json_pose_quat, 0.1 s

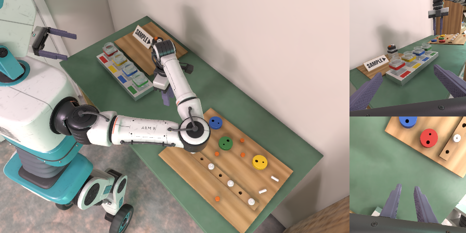R 373 -344 116, 0 -4 -100, -100 -3 0, 31. L 444 202 118, 33 -92 -21, -94 -33 0, 128. Base. Camera -199 -640 996, 48 23 -84, 43 -90 0
{"right": {"position": [0.373, -0.344, 0.116], "rotation": [0.012, 0.718, -0.696, 0.015], "gripper": 0.031}, "left": {"position": [0.444, 0.202, 0.118], "rotation": [0.363, 0.635, -0.448, 0.514], "gripper": 0.128}, "base": [0.000, 0.000, 0.000]}

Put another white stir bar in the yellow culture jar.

{"right": {"position": [0.363, -0.396, 0.110], "rotation": [0.025, 0.709, -0.705, 0.024], "gripper": 0.032}}
